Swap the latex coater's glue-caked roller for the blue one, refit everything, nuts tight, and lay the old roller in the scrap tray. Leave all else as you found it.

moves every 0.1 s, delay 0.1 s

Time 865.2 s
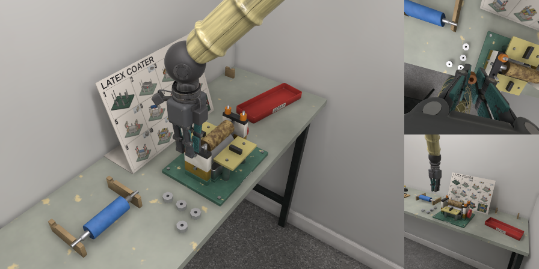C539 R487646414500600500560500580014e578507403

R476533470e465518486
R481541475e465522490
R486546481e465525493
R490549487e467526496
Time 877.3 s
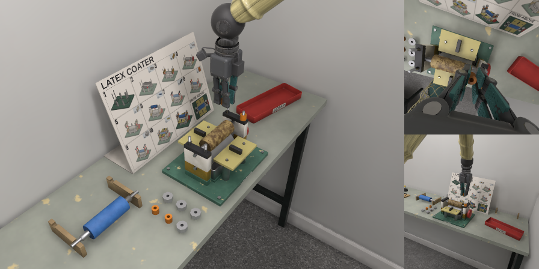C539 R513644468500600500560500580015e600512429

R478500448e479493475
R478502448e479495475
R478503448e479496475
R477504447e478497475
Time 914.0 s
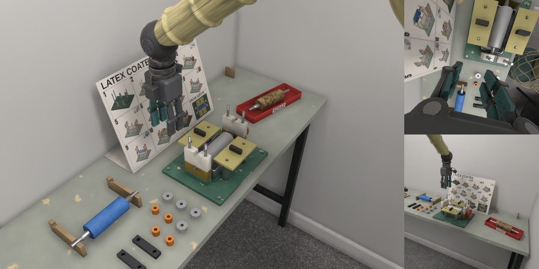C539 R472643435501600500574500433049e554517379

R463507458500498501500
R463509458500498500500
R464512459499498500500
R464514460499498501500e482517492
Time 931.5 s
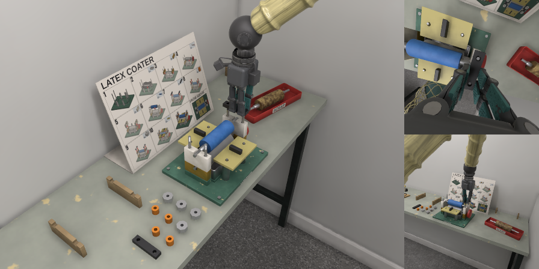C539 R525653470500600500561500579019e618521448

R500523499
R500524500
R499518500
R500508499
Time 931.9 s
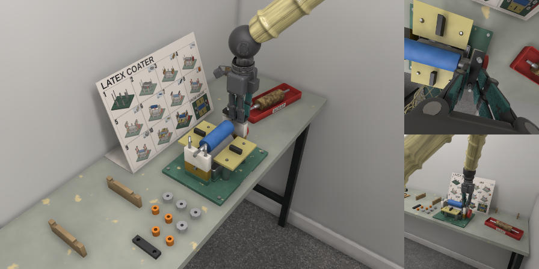C539 R525660470500600500561500579019e614524449

hold
hold
R500502499500500499516
hold
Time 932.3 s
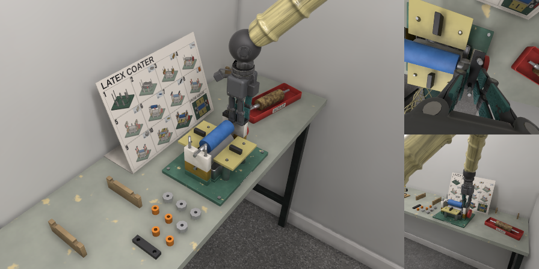C539 R525662470500600500561500579019e613524450

hold
R499502499
R500491500e507500501
R501472500
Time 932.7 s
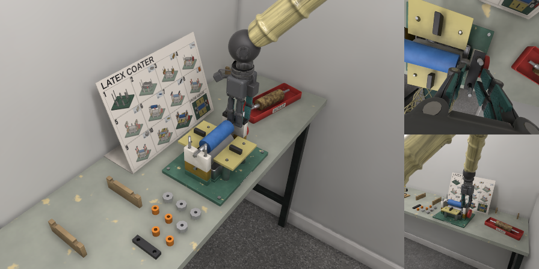C539 R525662470500600500561500579034e613524450

R501456500
R500449498e523484490
R496456494
R491472487
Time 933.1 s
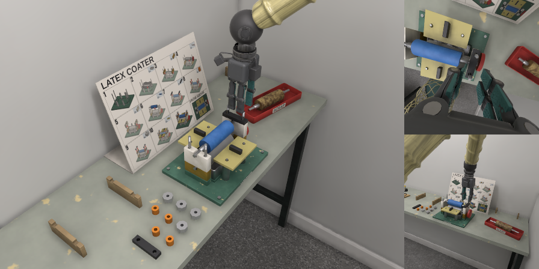C539 R526646470500600500561500579035e621519446

R483487475
R474494462
R469498454e471493483
R468499452
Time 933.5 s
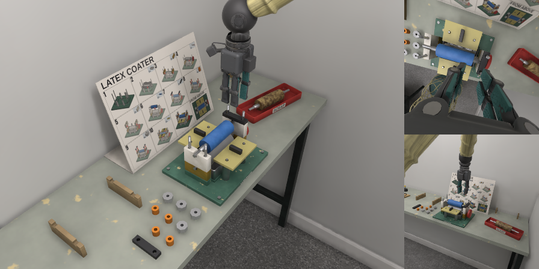C539 R519638460500600500561500579035e617514440

R468501453
R468502453e468496480
R467502452e468498481
R467503452e467498479
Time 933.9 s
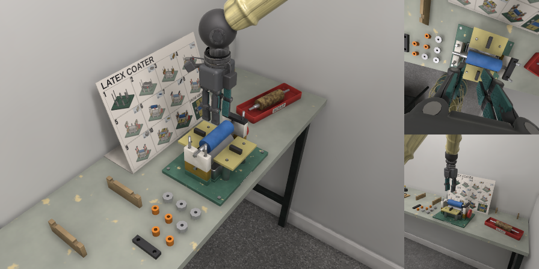C539 R505639440501600501561499579035e603512431

R468506452499500501500
R468508453
R468509453
R468511454e465506477
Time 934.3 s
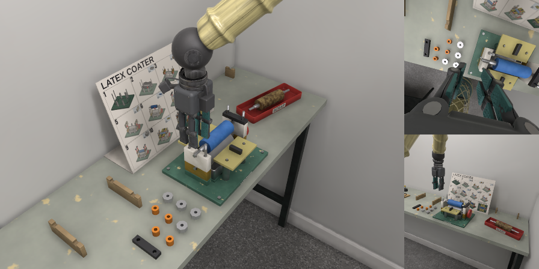C539 R491641419501600500561499579035e587511420

R469514454e465509478
R470518456e464511477
R471522458e463513476
R472527459e463516477
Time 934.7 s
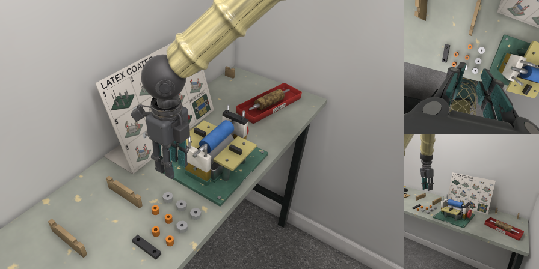C539 R478647399501600500561499579035e571515409

R474533462e463520478
R477539467e463523479
R482545474e464525483
R487550481e466528487
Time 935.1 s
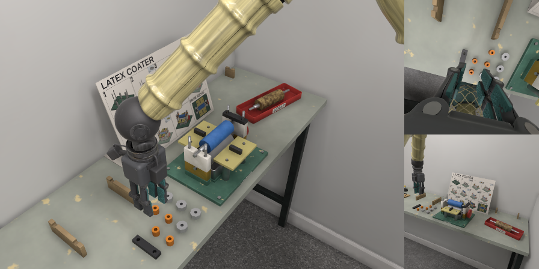C539 R468659384501600500561499579035e554523399

R492547488e472526491
R496537495e481521495
R499522499e489512498
R501509500e496505500
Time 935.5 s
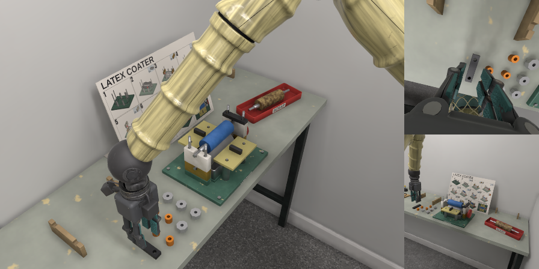C539 R462680377501600500561500579035e542534394

hold
R500500500
hold
R500500501
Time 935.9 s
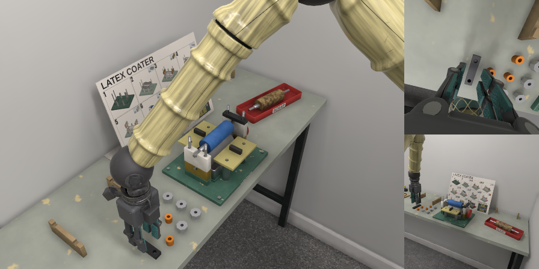C539 R462683377500600500561500579035e541535394

hold
R500499501
R500500501
hold
hold
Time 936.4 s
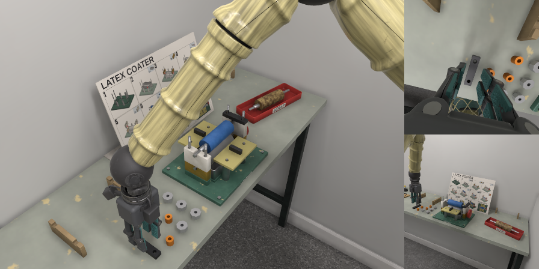C539 R462683377500600500561500579035e541535395

hold
R500511500500500500503
R500521500
R500523500
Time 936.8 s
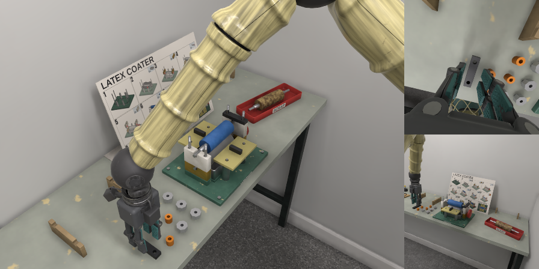C539 R463686377500600500561500579038e540536395

R500518500500500500496
R501509499
hold
hold
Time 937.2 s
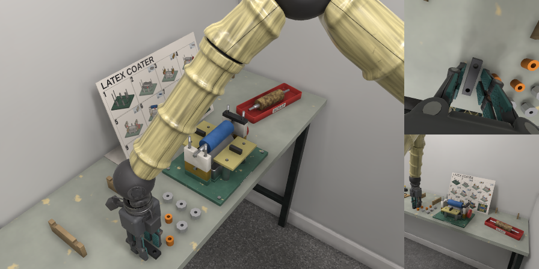C539 R463692377500600499561500579034e537541394

hold
hold
hold
R500500500500500500466
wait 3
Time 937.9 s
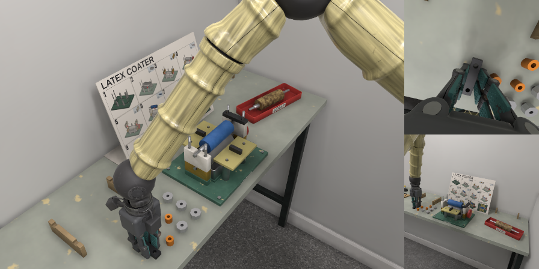C539 R463692377500600499561500579019e537541394

hold
hold
R500490500
R500473500
R501456500e521475504
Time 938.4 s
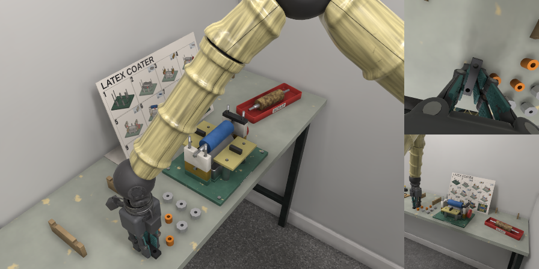C539 R463692377500600499561500579019e537540394

R501447502e526471506
R503445505e528471508
R506446510e531472511
R510449518e533474514
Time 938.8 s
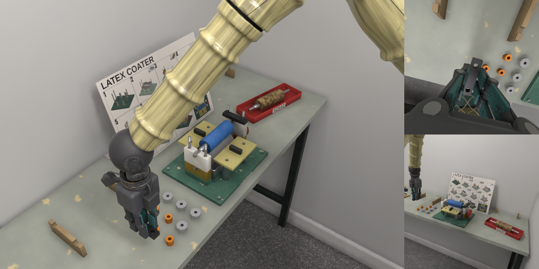C539 R463670378500600500561500579019e548528396

R514452526e535477518
R518458533e536480522
R521466539e536484524
R523474544e535488526
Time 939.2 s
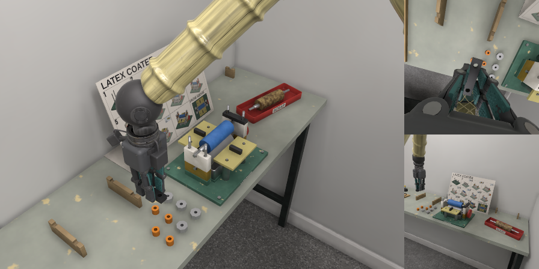C539 R468651387500600499561501579019e563518403

R525480546e533491527
R527486549e532493527
R527491549e531496527
R527495549e530500526
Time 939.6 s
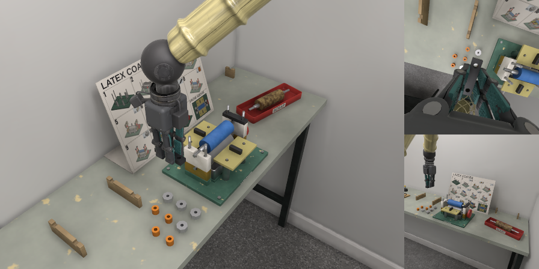C539 R480640409500600499561501579019e579513415

R527497550e529501525
R524506544e521504523
R518516533e510507518
R511526520e498509512
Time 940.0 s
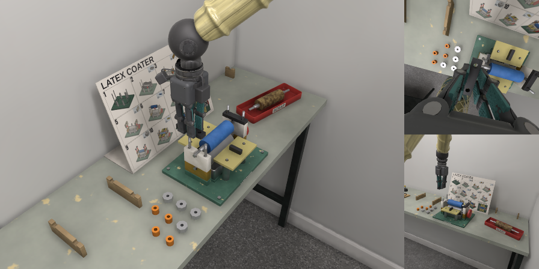C539 R490638427500600499561501579019e591514427

R504529508e490509506
R500525501e488508502
R500517498e491506501
R500508499
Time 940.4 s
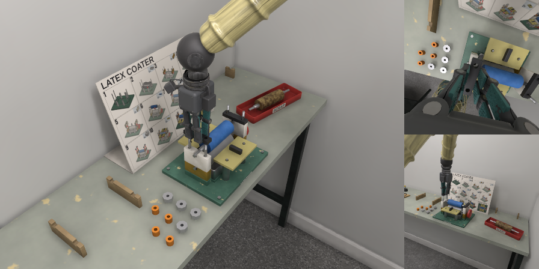C539 R494651435500600499561500579019e588518431

R500503500
hold
R499500499
hold
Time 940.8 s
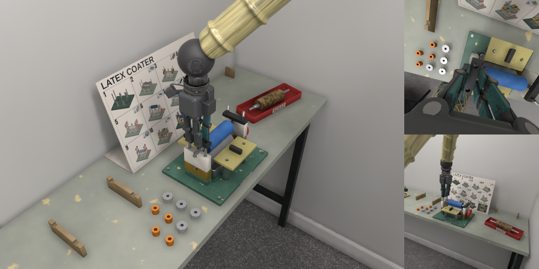C539 R494653435500600499561500579019e587519431

hold
R500512500
R500523500
R499524500
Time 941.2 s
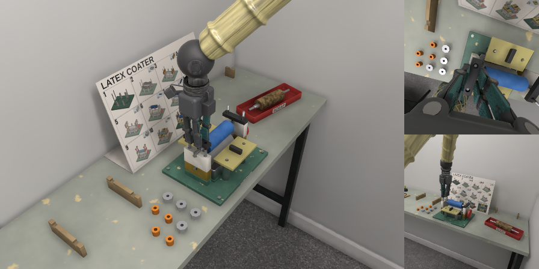C539 R494654435500600500561500579019e586519431

R500517500
R501508501
hold
hold
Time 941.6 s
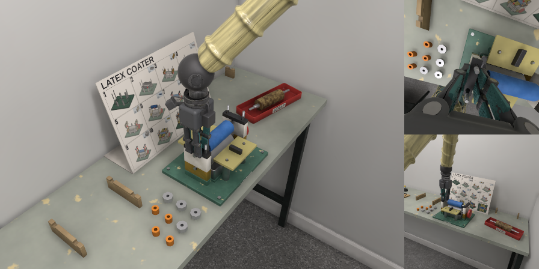C539 R494662435500600499561500579019e582522432

R500502500501500500516
hold
hold
hold
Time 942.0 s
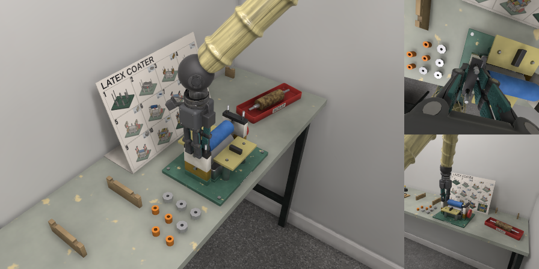C539 R494662435500600500561500579033e581522431

R500498500
R500483500e511495503
R499467499e519489501
R498459496
